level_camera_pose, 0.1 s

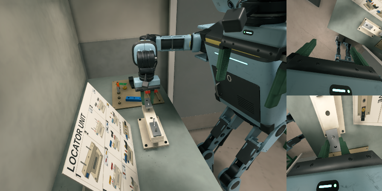R -3 431 667, 0 100 1, -99 0 -16, 31. L 194 168 300, 0 100 0, -36 0 93, 110. Base. Camera 1407, -3 51 86, 100 5 0
R499608417500600501401500484031 L548542325500600500464500593110 B500500500

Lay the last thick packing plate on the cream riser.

R500611417500600501401500484000 L549542325
